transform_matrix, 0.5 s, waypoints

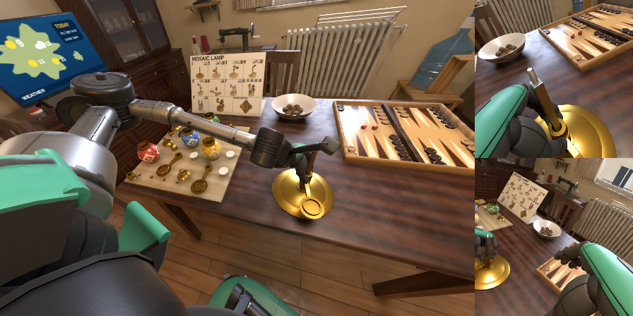R 512 -228 346, -10 37 -92, 73 66 19, 96, tips 15 -12 123, 21 106 124, 4 106 125, -13 107 122, -28 104 102. L 476 84 93, 8 -39 -92, -98 -20 -1, 22, tips 15 -26 125, 24 -64 126, 6 -63 125, -10 -43 56, -22 -42 51. Base. Head 35 37. Camera 154 51 475, 52 46 -72, 57 -81 -11
right matrix: -0.674 0.732 -0.098 0.512 0.658 0.655 0.371 -0.228 0.336 0.186 -0.923 0.346; gripper: 0.096; thumb: 0.015 -0.012 0.123; index: 0.021 0.106 0.124; middle: 0.004 0.106 0.125; ring: -0.013 0.107 0.122; little: -0.028 0.104 0.102
left matrix: 0.181 -0.980 0.083 0.476 -0.901 -0.199 -0.386 0.084 0.394 -0.005 -0.919 0.093; gripper: 0.022; thumb: 0.015 -0.026 0.125; index: 0.024 -0.064 0.126; middle: 0.006 -0.063 0.125; ring: -0.010 -0.043 0.056; little: -0.022 -0.042 0.051
base: 0.000 0.000 0.000
head: 0.619 0.647

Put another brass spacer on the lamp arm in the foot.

right matrix: -0.674 0.732 -0.098 0.512 0.658 0.655 0.371 -0.229 0.336 0.186 -0.923 0.346
left matrix: 0.182 -0.980 0.082 0.476 -0.901 -0.200 -0.386 0.084 0.394 -0.004 -0.919 0.092; gripper: 0.041; thumb: 0.014 -0.019 0.124; index: 0.024 -0.075 0.125; middle: 0.006 -0.074 0.125; ring: -0.010 -0.042 0.060; little: -0.022 -0.041 0.054
